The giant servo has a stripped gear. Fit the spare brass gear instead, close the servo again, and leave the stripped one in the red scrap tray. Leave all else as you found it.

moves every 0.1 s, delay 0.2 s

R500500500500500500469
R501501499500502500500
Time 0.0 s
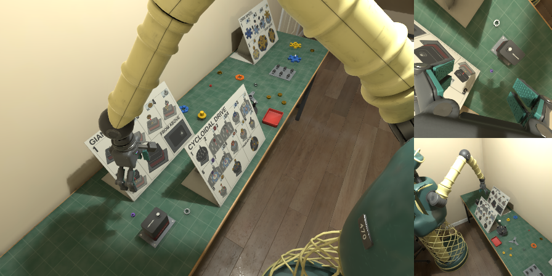C547 R442666364500600500482500402112e515512365

R502501497500505500500
R503502495500509500500
R504503493500513500500
R504505491500516500500
R504505490500516500500
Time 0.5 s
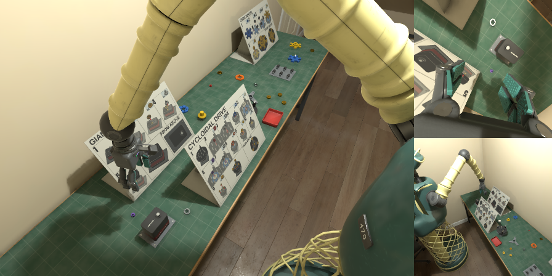C547 R443667363500600500472500404081e515512363

R505505491500516500500
R505504491500516500500
R505504491500516500500
R505505491500516500500
R504505492500516500500
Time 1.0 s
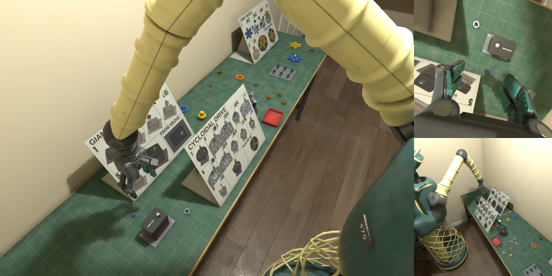C547 R446670357500600500444500417081e513512354

R504504492500516500500
R505504492500516500500
R505504491500516500500
R505505490500516500500
R505505491500516500500
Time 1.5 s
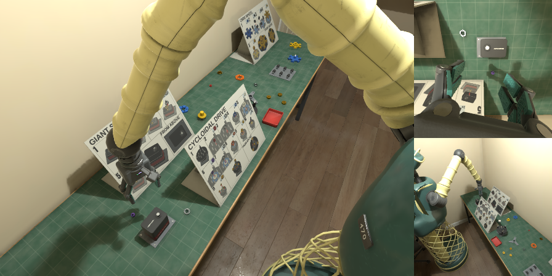C547 R448672353500600500421500438081e512513345

R505505491500516500500
R505504491500516500500
R505504491500516500500
R505504491500516500500
R505505491500515500500
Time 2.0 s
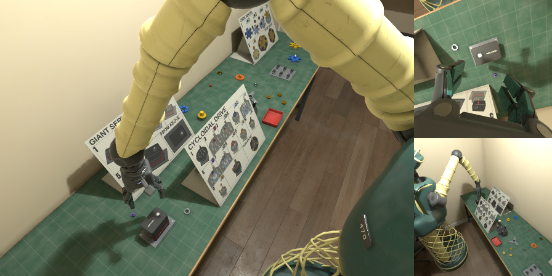C547 R451675348500600500406500466081e512514336

R505505492500516500500
R505505492500516500500e500503489
R504505491500516500500e499502495
R504506492500516500500e498502499
R504508494500516500500e497504501
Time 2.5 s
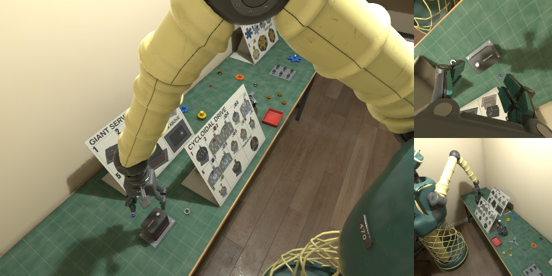C547 R454678343500600500400500496081e512516328

R503510495500516500500e497506499
R502511496500516500500e496508497
R502512497500516500500e495508500
R502512497500516500500e494509499
R502513497500516500500e494509498
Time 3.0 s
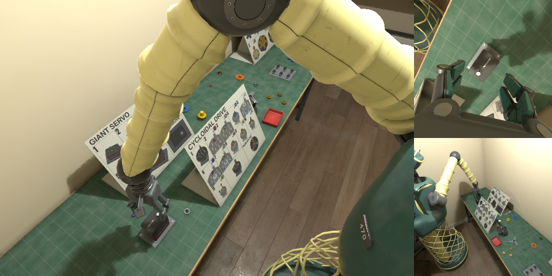C547 R455683340500600500404500527081e510519327

R501512497500516500500e494510500
R501510498500513500500e496507501
R501507499500509500500
R500503499
R500500499500501500500
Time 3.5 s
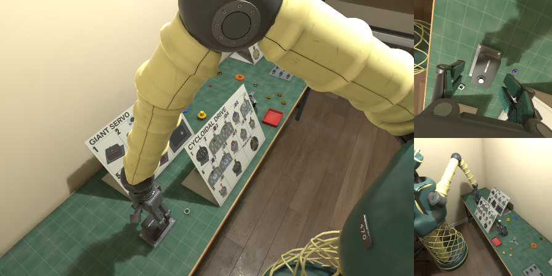C547 R456689339500600500415500552081e507523326

hold
hold
R500501500
R500504500
R499507500
R499512500500501500500
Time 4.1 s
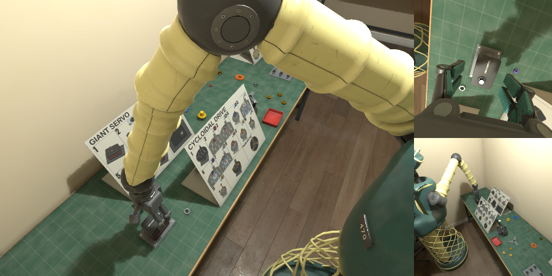C547 R456690339500600500416500554081e507524326

R499516500
R499518500
R498517501
R499513500
R499507500
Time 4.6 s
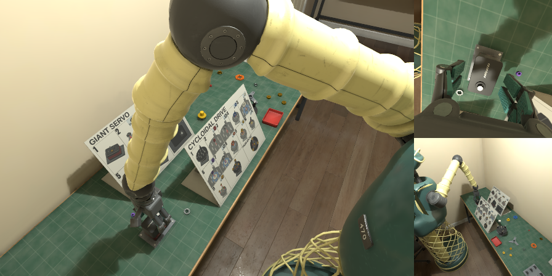C547 R455697339501600500416500555081e504530326

R500504500
hold
hold
hold
R501499499500500501462
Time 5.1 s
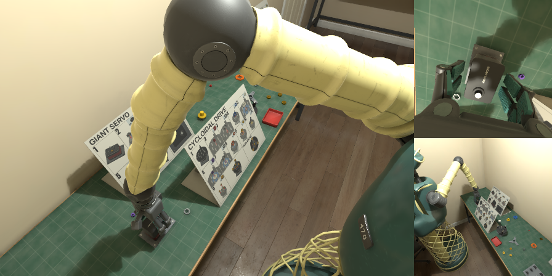C547 R455701339500600500416500555081e502534327

hold
R500500500500500500500
R500500500
hold
hold
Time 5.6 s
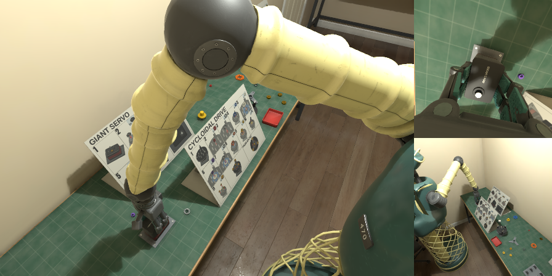C547 R455701339500600500416500555054e502533327

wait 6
R500500500
R500499500
R500498500
R500497500
R500496500
R500495500
R500493500
R501496500
R500496500
R500496500
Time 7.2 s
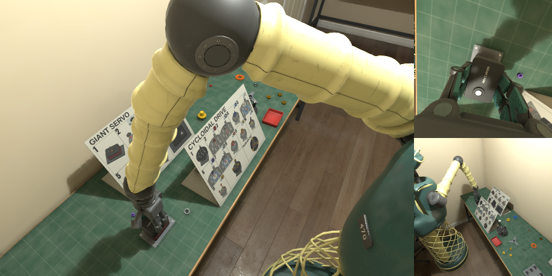C547 R455699339500600500416500555054e503532327

R500494500
R500494500
R499493500
R500493499
R500493499
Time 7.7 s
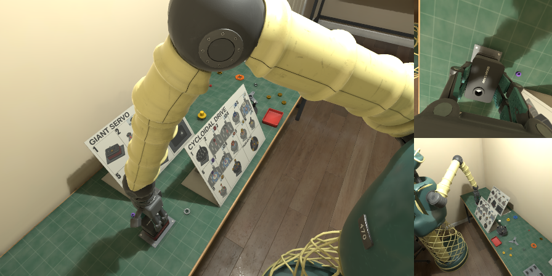C547 R455697339500600500416500555054e504530327

R500492500
R500491500
R500491500
R501491500
R501491500
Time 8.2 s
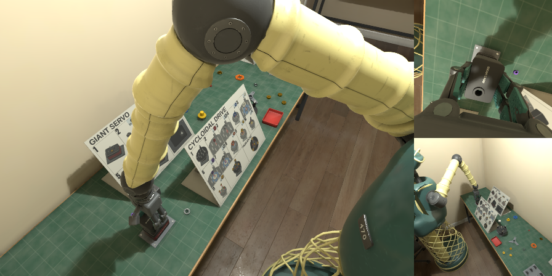C547 R455693339500600500416500555054e505527326

R500491500
R500491500
R500491500e503494504
R500492500e503494506
R500494500e502495506
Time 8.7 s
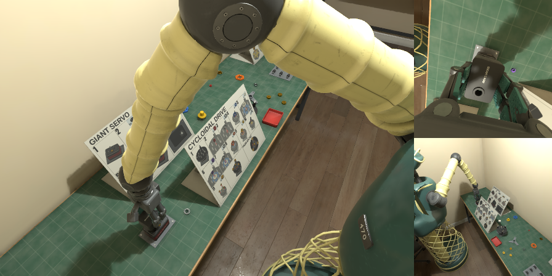C547 R455688339500600500416500555054e508523325

R500496500e501497506
hold
hold
hold
R497499494
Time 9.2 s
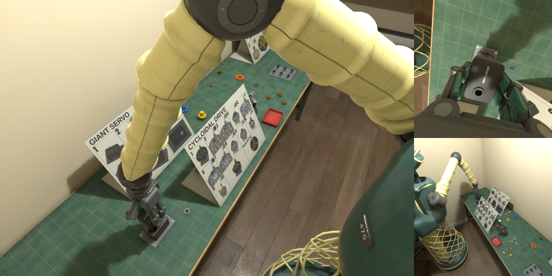C547 R455685339500600500416500555054e509521328

R492499487
R487500478e498506491
R483501471e496507496
R480501470e495508497
R480501470e495509499
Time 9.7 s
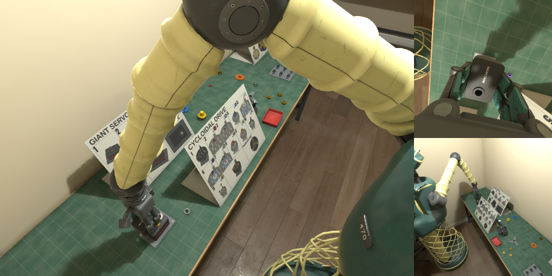C547 R450685332500600500416500555054e508522325

R482504471e493512502
R483509472e491515503
R483515474e489520504
R484519476e488524504
R488524480e488526499
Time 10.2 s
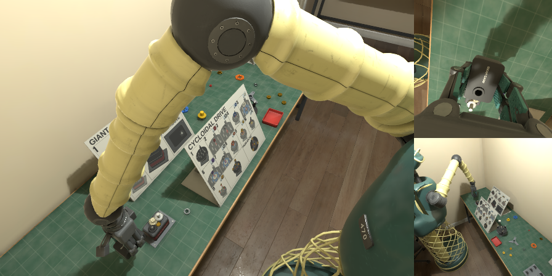C547 R440688316500600501416500555054e505528324

R491527486
R495531492
R498532497
R500525500
R501515500
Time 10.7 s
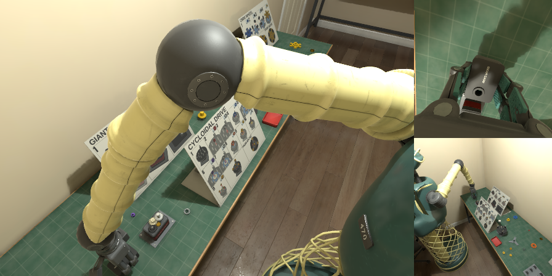C547 R434703308501600500416500555054e498543323

R501507500
hold
hold
R500499500
hold
hold
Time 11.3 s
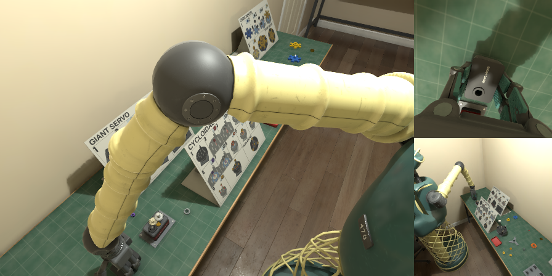C547 R435709308500600500416500555054e496549322

R500500500
R500501500
R500502500
R500502500
R500502500
R500502500
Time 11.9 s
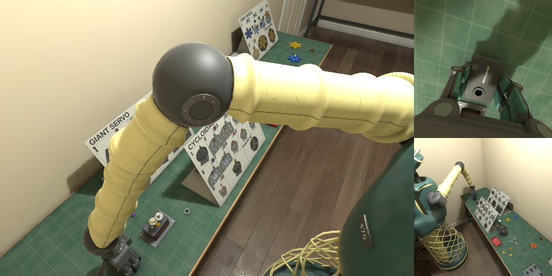C547 R435710308500600500416500555054e496550322

R500502500
R500502500
R501502499
R501502499
R501502500
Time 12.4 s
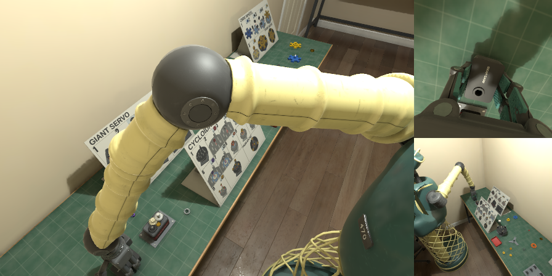C547 R434711308500600500416500555054e496551322

R500502500
R500502500
R500502500
R501502500
R500500500
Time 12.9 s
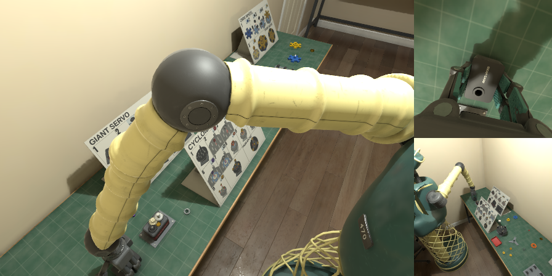C547 R434712308500600500416500555054e496552321

hold
hold
hold
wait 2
R501500500500500500515
hold
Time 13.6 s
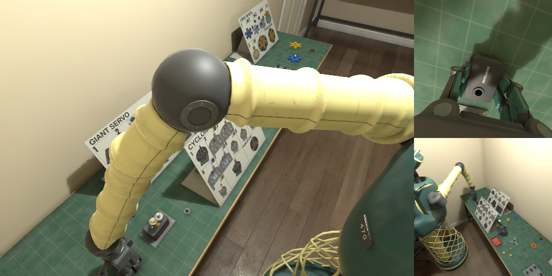C547 R434712308500600500416500555054e496552321

hold
hold
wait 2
R500499500
R500497500
R500494500
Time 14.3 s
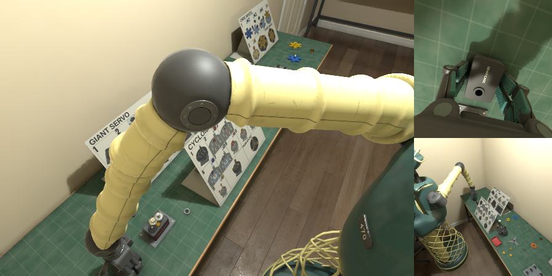C547 R435712308500600500416500555069e496552321

R500489500
R500484500
R500480500
R500483500e503487507
R500491500
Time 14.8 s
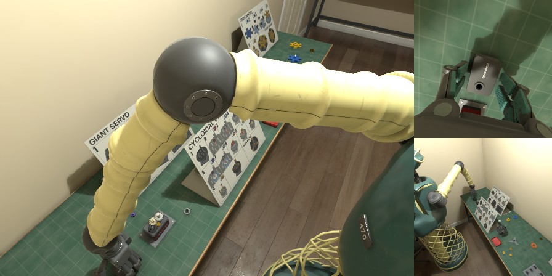C547 R435707308500600500416500555069e497548321

hold
hold
hold
R501492501
R502484503
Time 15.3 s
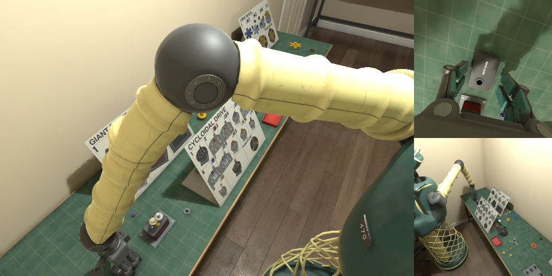C547 R434703308500600500416500555069e498544323

R504476506
R508473510
R512479518
R516488525
R519494531e504485524
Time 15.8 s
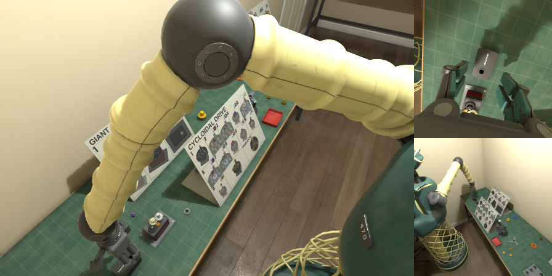C547 R437693311499600500416499555069e501536325

R521498533
R521498533
R520498530
R515498522
R510499514
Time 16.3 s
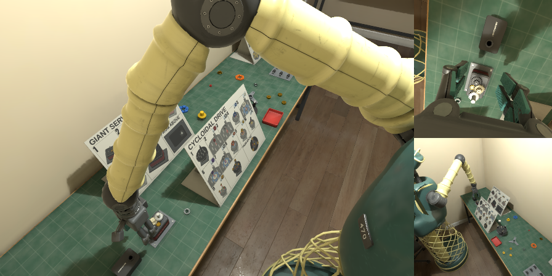C547 R448690328499600500416500555069e504527336

R505500507
hold
hold
hold
R502500502500503500460
R505500505500506500500
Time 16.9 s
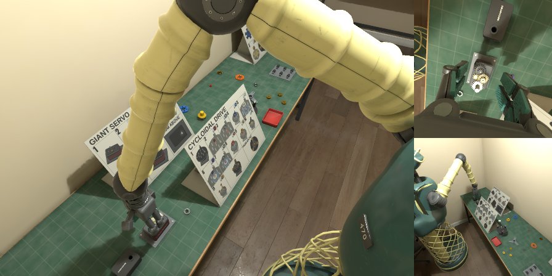C547 R452690334500600500416500555069e505525341

R508501509500509500500
R510502512500512500500
R511503513500514500500
R511503513500514500500
R511502512500514500500
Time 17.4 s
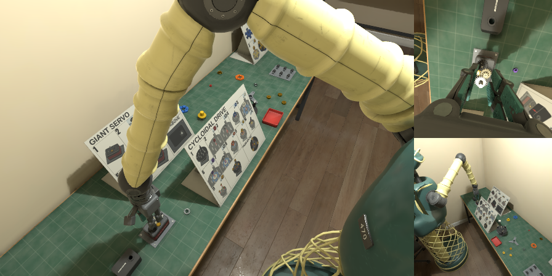C547 R455690338500600500424500565029e505524341

R511502512500513499500e501498505
R509502509500510499500e501498505
R505501506500506500500e500500502
R502501503500503500500
R501500501
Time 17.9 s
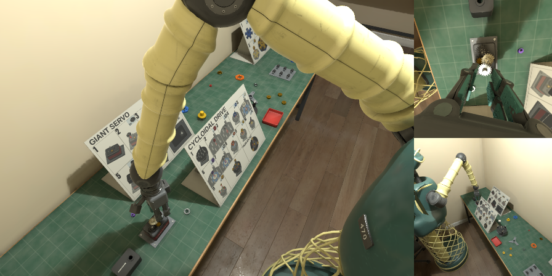C547 R460692344500600500443500582029e506523343

R501500500501501500500
hold
R501500500500500500500
hold
R500500500
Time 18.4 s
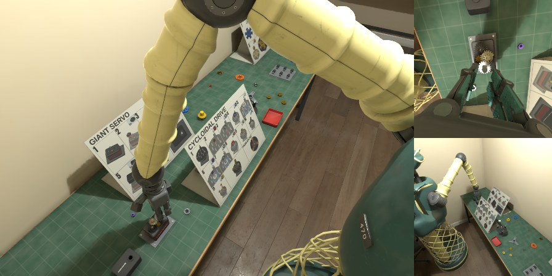C547 R461692345500600500446500584029e506523342

hold
hold
hold
R501502500
R501505500
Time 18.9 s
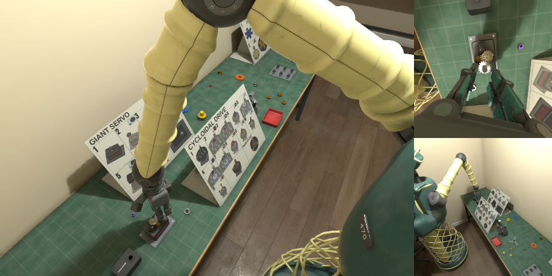C547 R461692345500600500445500584029e506523343

R501508499
R500510499
R500508500
R500505500
hold
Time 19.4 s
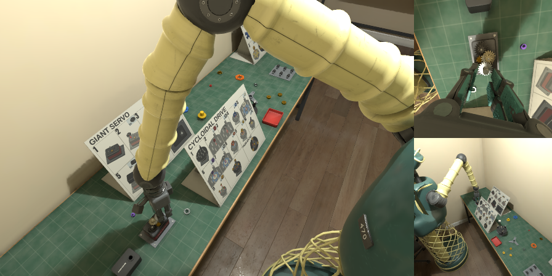C547 R461696345500600500445500584029e504526343

hold
hold
R500500500500500500471
hold
hold
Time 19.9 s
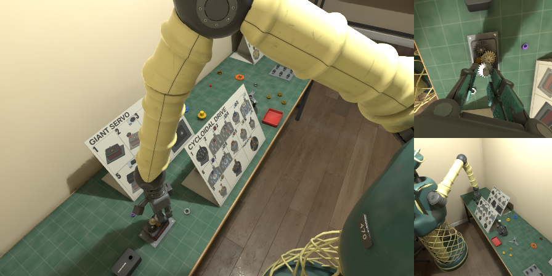C547 R461697345500600500445500584029e504527343

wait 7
R500499499
hold
R500498499
R500496499
R500496500
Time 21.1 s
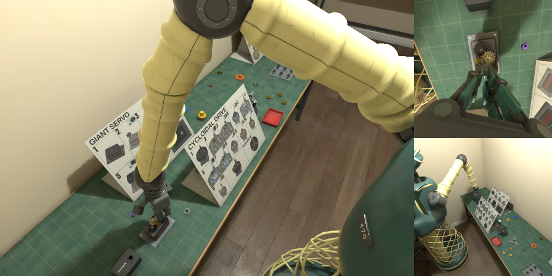C547 R461697345500600500445500584011e504527342

R500496500
R500496500
R500496500
R500496499
R500495499
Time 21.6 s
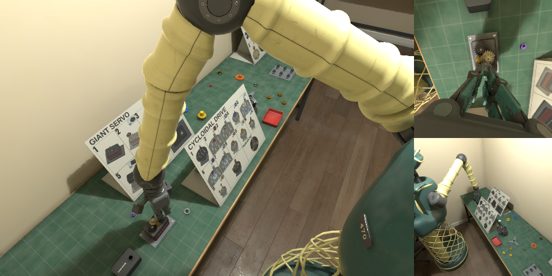C547 R461695345500600500445500584011e505525342

R500494499
R501494500
R501494500
R500493500e503495504
R500493500
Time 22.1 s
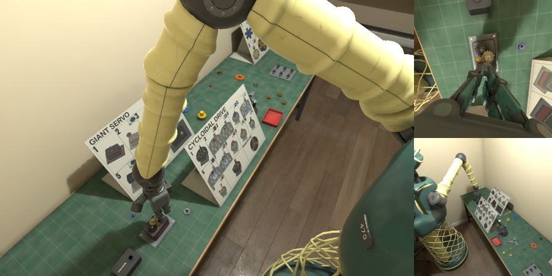C547 R461693344500600500445500584011e506523342

R500493500
R500494500
R500495500
R500497500
R500498500
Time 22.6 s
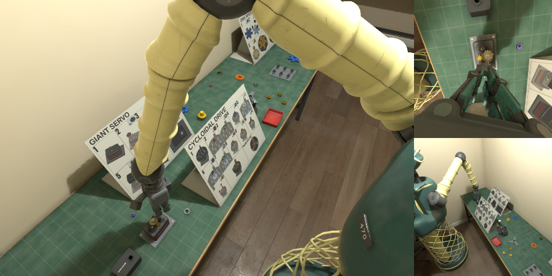C547 R461689345500600500445500584011e507520343

hold
hold
hold
R504500495
R508500489
R513500482
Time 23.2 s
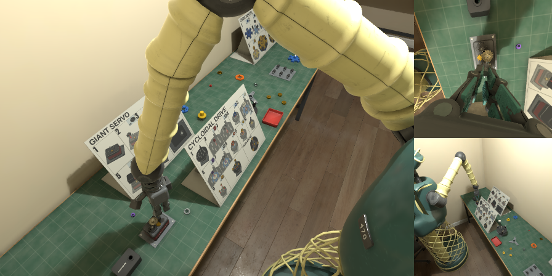C547 R461688345500600500445500584011e508520343

R518500476
R520501473
R518503475
R515510479
R512519484
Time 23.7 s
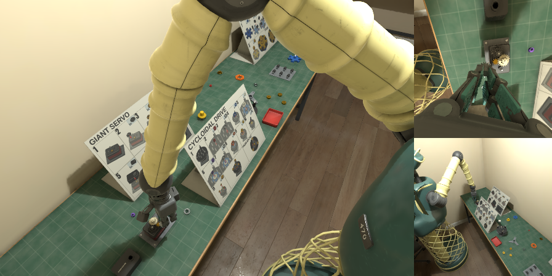C547 R469689334500600500445500584011e510518334

R508526489
R505529493
R503531497
R501530500
R500523500
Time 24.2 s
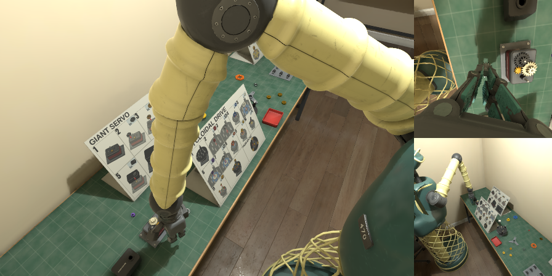C547 R475700326500600500445500584011e506526328

R499513499
R501505499
hold
R500500500
R500500500
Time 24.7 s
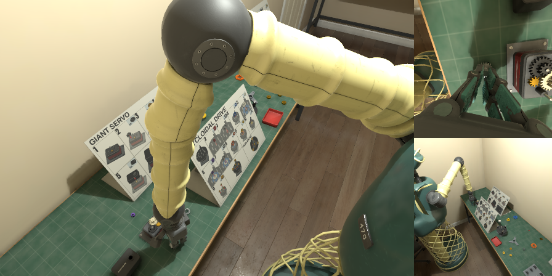C547 R475710326500600500445500584011e501535327

hold
R500500500
R500501500
R500502500
hold
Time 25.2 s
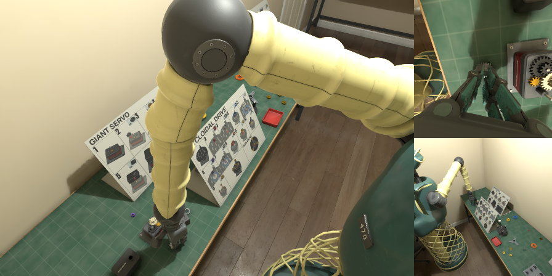C547 R475710326500600500445500584011e501535327

R500501500
R501501500
R501502500
R500502500
hold
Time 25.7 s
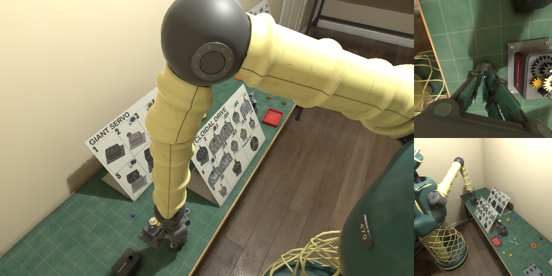C547 R475711326500600500445500584011e501536327

R500501500
R500501500
R500502500
hold
R500500500
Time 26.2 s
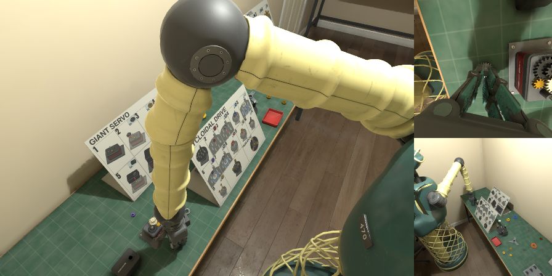C547 R475712326500600500445500584011e500537327

hold
hold
hold
hold
hold
R500500500500500500517
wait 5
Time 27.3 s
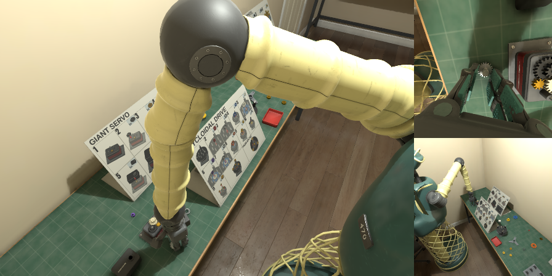C547 R475712326500600500445500584028e500537328

hold
R500498499
R500496499
R500492500
R501488500
R501483500
R500481500
R500487500
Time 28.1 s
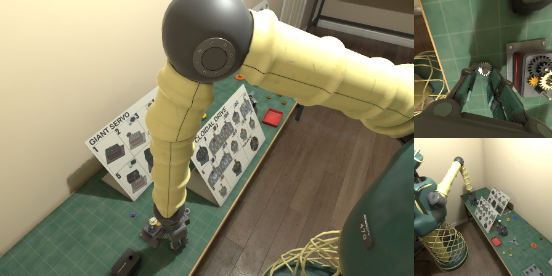C547 R475709326500600500445500584028e501534327

hold
hold
hold
R499493501
R497486502
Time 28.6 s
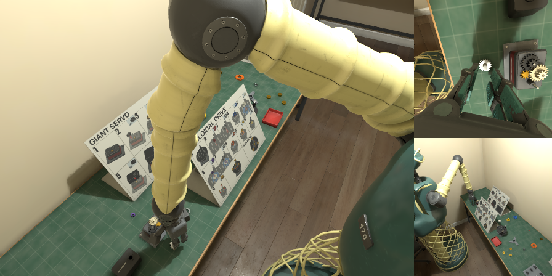C547 R475704326500600500445500584028e504529327

R494479504
R490475507
R486480512
R482488517
R479496520
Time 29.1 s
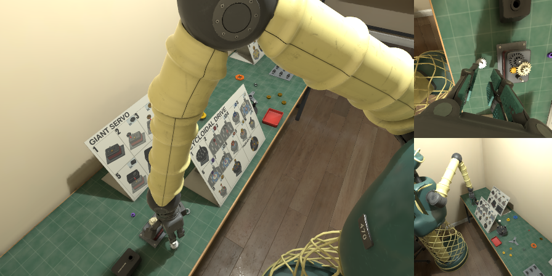C547 R472695328500600500445500584028e507523328

R476501522e494507519
R476503522e493510519
R479504519e493510515
R488507511
R496509503
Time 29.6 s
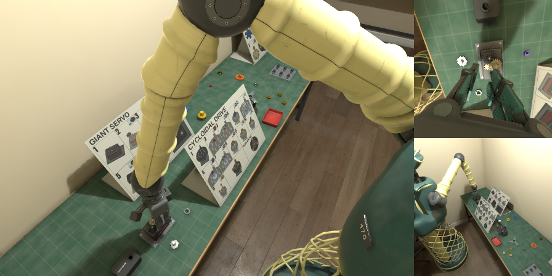C547 R462693338500600500445500584028e506524337

R499507499
R500504499
hold
hold
hold
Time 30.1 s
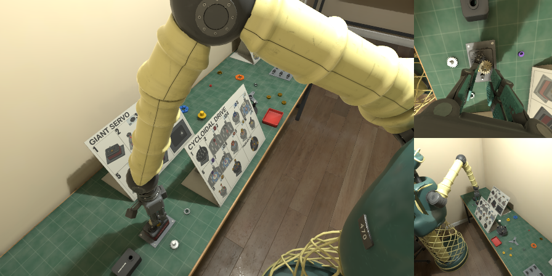C547 R457697342500600500445500584028e503528339

hold
R500502499
R500504500
R500504500
R500503500
R501503499
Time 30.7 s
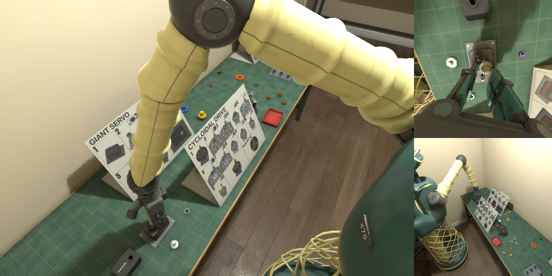C547 R457698342500600500445500584028e503529339

R501502500
R500502500
hold
hold
R500501500500500500472
